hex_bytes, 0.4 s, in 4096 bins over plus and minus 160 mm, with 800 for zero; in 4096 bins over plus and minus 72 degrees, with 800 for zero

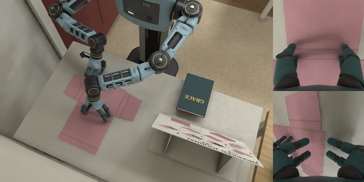R -253 1128 576, -19 88 -43, 35 47 81, 39, tips 19 -27 112, 19 27 112, -19 27 111, -19 -27 112. L -239 1137 383, -10 97 -24, -92 0 40, 112, tips 19 66 131, 19 -66 131, -19 -67 131, -19 67 131. Base. Camera 1155, -3 92 40, 100 3 0

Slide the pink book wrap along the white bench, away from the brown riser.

7D57FE9058047FF801A7280080080080080080080080080080080080080080080080080080000080080080080080080080080F8028007F0809800800800
